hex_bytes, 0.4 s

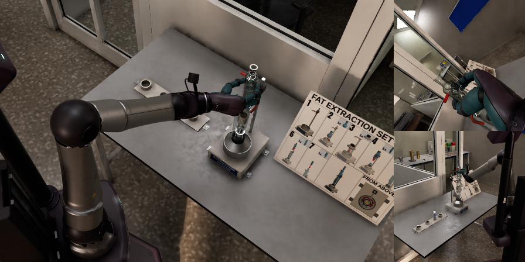R 185 907 782, 62 12 78, 79 -2 -62, 31, tips 14 26 123, 22 72 125, 6 72 124, -10 42 56, -22 42 51. Camera 1313, 3 83 56, 100 -3 0

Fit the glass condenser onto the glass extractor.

7AC7FC802800800800D4D800800800800800800800800800800800800800800800
